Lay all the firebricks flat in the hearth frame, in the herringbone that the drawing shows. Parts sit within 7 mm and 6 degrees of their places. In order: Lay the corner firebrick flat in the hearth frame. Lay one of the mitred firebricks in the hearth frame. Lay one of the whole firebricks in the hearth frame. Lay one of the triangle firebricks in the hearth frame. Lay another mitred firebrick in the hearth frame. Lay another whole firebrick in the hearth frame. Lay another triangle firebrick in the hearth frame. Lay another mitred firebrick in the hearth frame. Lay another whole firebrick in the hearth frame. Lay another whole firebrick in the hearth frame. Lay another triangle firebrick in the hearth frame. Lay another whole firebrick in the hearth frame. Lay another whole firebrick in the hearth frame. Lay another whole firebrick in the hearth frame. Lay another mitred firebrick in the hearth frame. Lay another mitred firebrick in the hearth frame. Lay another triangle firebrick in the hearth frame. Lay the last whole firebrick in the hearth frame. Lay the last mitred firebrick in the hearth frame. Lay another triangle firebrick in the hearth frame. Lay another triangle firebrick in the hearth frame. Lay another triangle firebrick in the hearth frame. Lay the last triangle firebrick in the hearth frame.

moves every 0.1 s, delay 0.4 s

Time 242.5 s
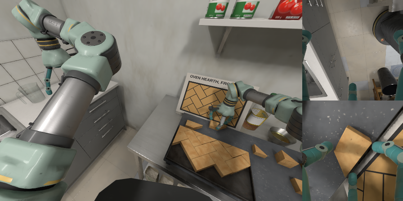C539 R604634358497600493548508588076t500454647i540523646m460523646e609558292 L407561354500600501599500486142t500582647i571459647m429459647e464520319

hold
hold
Rt500504500i496498500m503498500
Rt500512500i490494500m510494500
Rt500512500i490494500m510494500
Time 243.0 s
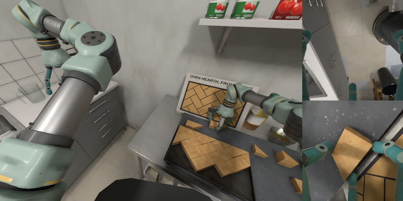C539 R604636358497600493547508588076t500454647i540523646m460523646e609559293 L407561354500600501599500486142t500582647i571459647m429459647e464520319

Rt500501499i497498500m503498500
Rt500504498i498497499m502497499
Rt500508498i494494498m506494498
Rt500512497i491493497m509492497
hold
Rt500514497i491492497m509492497
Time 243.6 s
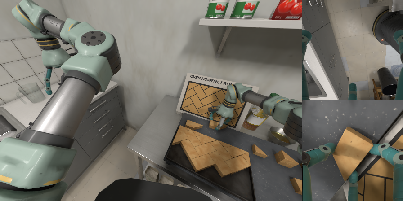C539 R604636358497600493547508588064t500458647i533520647m467521647e609560293 L407561354500600501599500486142t500582647i571459647m429459647e464520319

Ri493491498m507491498
Rt500512498i494491498
hold
hold
Ri495490498m505490498
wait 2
R498495498t500513497i496491498m504491498
R498491498
R498482498
R499474498i497490498m503490498
R498465498
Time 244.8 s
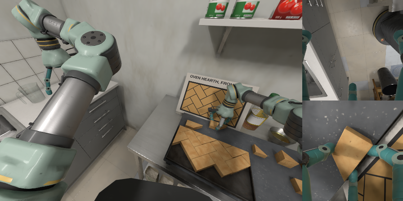C539 R604636358497600493548508588058t500459647i529518646m470519646e609560293 L407561354500600501599500486142t500582647i571459647m429459647e464520319

R497459499500501500500
R491462495500506500500
R485469491500512500500
R478481486500519500500
R473490482500523500500
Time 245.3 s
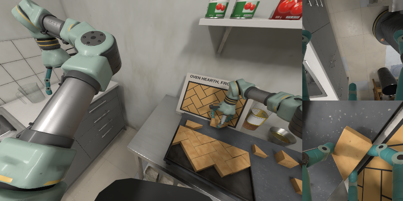C539 R603630358497600493548508588058t500458647i530518646m470518646e609556292 L406561354500600501599500486142t500582647i571459647m429459647e464520319

R471495481500526500500
R469497480500526500500
R470498480500527500500
R470498480500527500500
R470498480500527501500
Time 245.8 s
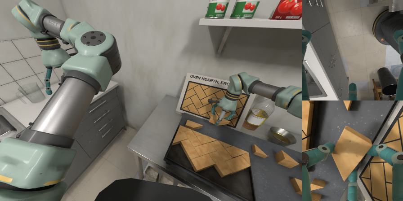C539 R597621355496600494563507578058t500458647i530518646m470518646e612550289 L407561354500600501599500486142t500582647i571459647m429459647e464520319

R470497480500527501500
R471498481500526501500
R472499481500527500500
R472499481500527500500
R472500481500527500500
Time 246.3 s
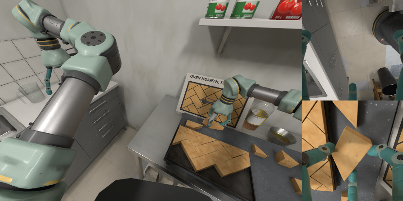C539 R585621347494600496587507549058t500458647i530518646m470518646e617551285 L407561354500600501599500486142t500582647i571459647m429459647e464520319

R470500481500527501500
R470500482500527501500
R470498482500527500500
R471497481500526500500
R471497481500526500500
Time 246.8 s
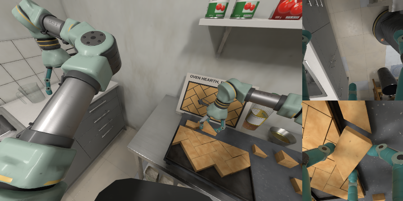C539 R575621340493600498598507517058t500458647i530518646m470518646e618553284 L407561354500600501599500486142t500582647i571459647m429459647e464520319

R470498480500526500500
R470499481500527500500
R469500481500527500500
R469499482500527500500
R470499482500527500500
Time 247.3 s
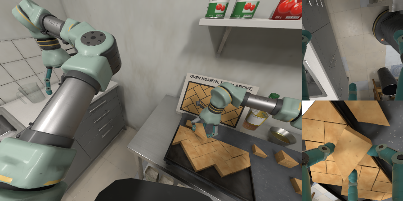C539 R564621334493600501598507483058t500458647i530518646m470518646e618555284 L407561354500600501599500486142t500582647i571459647m429459647e464520319

R469500482500527501500t500514497i498491499m502491499
R470501482500527501500
R470500482500527500500
R470499482500527500500
R471498482500527500500
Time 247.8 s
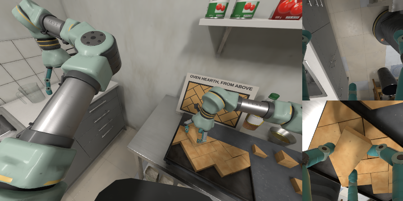C539 R553622327493600503587507451058t500458647i530518646m470518646e615558288 L407561354500600501599500486142t500582647i571459647m429459647e464520319

R472498482500526500500
R474498482500525500500
R476499483500523500500
R478499484500521500500
R479499485500520500500
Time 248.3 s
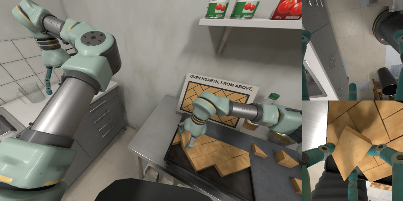C539 R543622322494600505567507426058t500458647i530518646m470518646e611561291 L407561354500600501599500486142t500582647i571459647m429459647e464520319

R481499487500518500500
R482500489500516500500
R485503491500513500500
R488506492500510500500
R492510493500507500500
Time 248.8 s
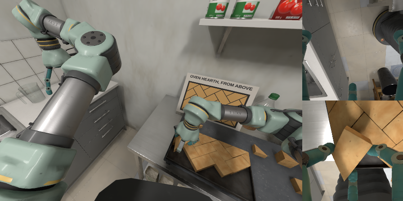C539 R534622317496600506543507410058t500458647i530518646m470518646e605565296 L407561354500600501599500486142t500582647i571459647m429459647e464520319

R495512495
R498511497
R500508498
hold
hold
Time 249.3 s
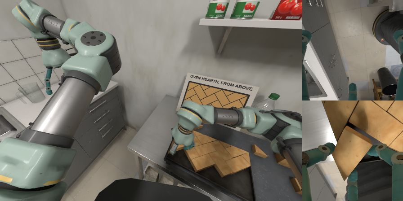C539 R529625314497600507529507405058t500458647i530518646m470518646e599569298 L407562354500600501599500486142t500582647i571459647m429459647e465520319

hold
hold
hold
hold
hold
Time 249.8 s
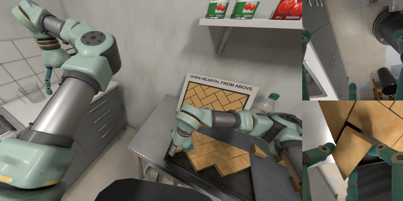C539 R529628313497600507528507404058t500458647i530518646m470518646e599570298 L407562354500600501599500486142t500582647i571459647m429459647e464520319

R501498500
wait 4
R500499498501501500500
R501502498
R501504497
R501505497
R500504498
R500503500
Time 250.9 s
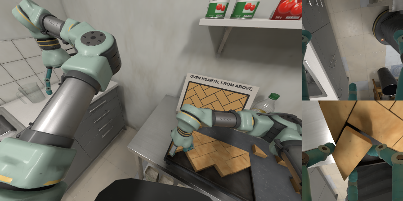C539 R529628314497600507528507404058t500458647i530518646m470518646e599570298 L407562354500600501599500486142t500582647i571459647m429459647e464520319

R500503501
R500503501
R501504501
R501504501
hold
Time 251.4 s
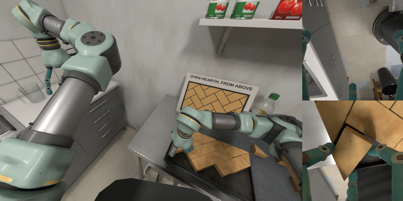C539 R529630314497600507528508404058t500458647i530518646m470518646e600572297 L407562354500600501599500486142t500582647i571459647m429459647e464520319

hold
hold
hold
R500499498
hold
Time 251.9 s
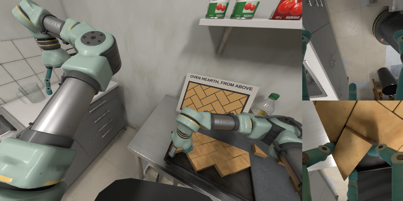C539 R530632315497600507528508404058t500458647i530518646m470518646e600573297 L407562354500600501599500486142t500582647i571459647m429459647e464520319

hold
R500499499t500511498i497495499m502495499
Rt500504500i499498500m500498500
Rt500499500i501500500m499500500
Rt500498500i502500500m498501500
Rt500497500i503501500m497501500
Ri503501500
Rt500500499i505502500m495502500
Rt500503499i504502500
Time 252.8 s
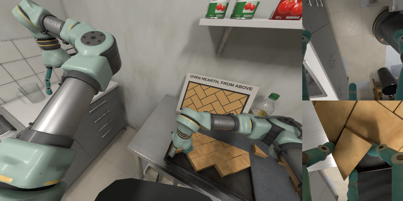C539 R530632315497600507528508404061t500456647i530519646m470519646e600573297 L407562354500600501599500486142t500582647i571459647m429459647e464520319

hold
Ri502501500
hold
hold
R501496499
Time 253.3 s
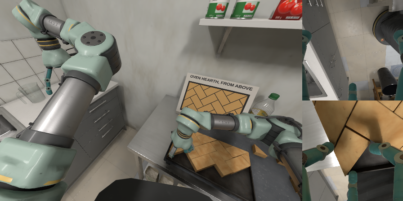C539 R530632315497600507528508404068t500457646i535521646m464521646e600573297 L407562354500600501599500486142t500582647i571459647m429459647e465520319

R501493499
R501487498
R500483498
R500481498
R500482498
R500486498
R500490499
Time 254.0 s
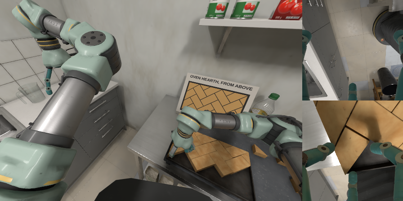C539 R530630314497600507528508404069t500457646i536521646m464521646e600571297 L407562354500600501599500486142t500582647i571459647m429459647e464520319

hold
R500496499
hold
hold
hold
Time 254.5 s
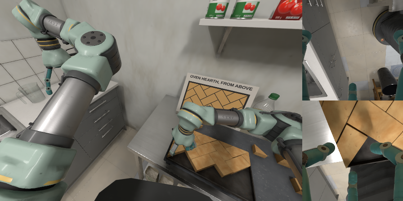C539 R530625314497600507528508404069t500457646i536521646m464521646e600569298 L407562354500600501599500486142t500582647i571459647m429459647e464520319

R501496499500499500500
R502493500500497500500
R504493503500494500500
R506495505500490499500
R509497509500486499500
R511499512500481499500i501500500m499500500
R512499514500478499500
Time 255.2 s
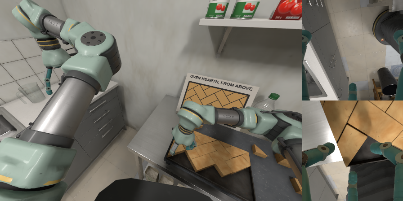C539 R530624314497600507528508404069t500457646i536521646m464521646e600568298 L407562354500600501599500486142t500582647i571459647m429459647e464520319

R513499516500475498500
R513499516500474498500
R513498517500473498500t500499500
R513498517500473498500
R513498517500472498500
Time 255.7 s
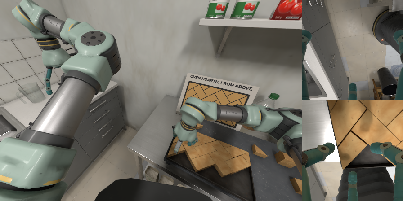C539 R533623318497600507548507412069t500457646i537521646m463521646e603564297 L407562354500600501599500486142t500582647i571459647m429459647e464520319

R513498516500472499500
R514498516500472499500i501501500m499501500
R514499516500473499500
R513499516499473498500
R513499516499473498500
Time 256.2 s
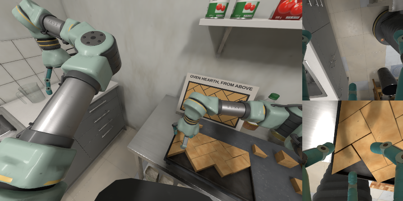C539 R539623325498600505575505434070t500457646i537521646m463521646e605559296 L407562354500600501599500486142t500582647i571459647m429459647e464520319

R513498516499472498500t500499500m499500500
R513498516500472499500
R513498515500472499500e499496501
R513498516500473499500
R513497516499473499500i501500500
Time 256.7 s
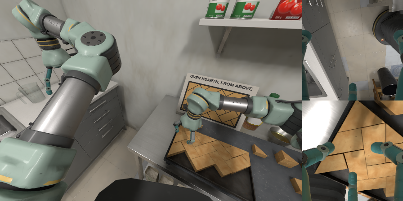C539 R544623331498600503593503464071t500457646i538522646m462522646e605555296 L407561354500600501599500486142t500582647i571459647m429459647e464520319

R513498516499473499500
R513499516499472499500
R514499516499472499500
R515499516500472499500t500499500i501501500m499501500
R515498517500472499500
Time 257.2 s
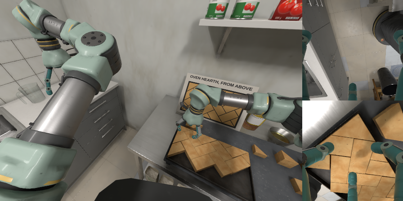C539 R549623337498600502600502495072t500456646i538522646m462522646e606554295 L407562354500600501599500486142t500582647i571459647m429459647e464520319

R515498517500473499500
R515498517499473500500
R515499517499473500500
R514499517499472500500
R513499517500473500500
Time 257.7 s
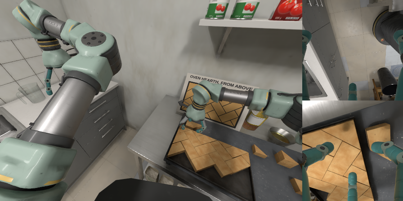C539 R554623343499600500595501531073t500455646i539522646m461522646e605551296 L407562354500600501599500486142t500582647i571459647m429459647e465520319

R512499516500474500500
R511499515500476500500t500499500m499500500
R510499513500478500500
R510499512501479500500
R510500510501482500500
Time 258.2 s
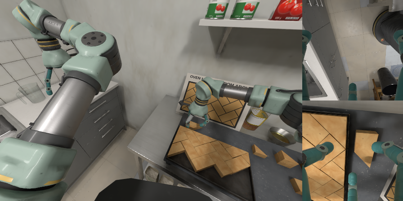C539 R560623351499600499577501564074t500455646i539523646m461523646e602549297 L407562354500600501599500486142t500582647i571459647m429459647e464520319

R509502509501484500500
R507508507500488499500
R504514505500491499500
R502518502
R501518500
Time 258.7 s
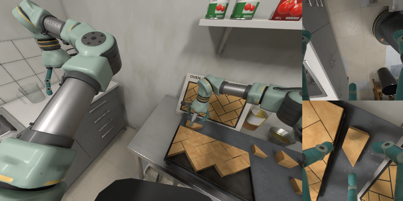C539 R564623356500600499558501582075t500454646i539523646m461523646e601549298 L407562354500600501599500486142t500582647i571459647m429459647e465520319

R501513499
R501509498
hold
R500501499
hold
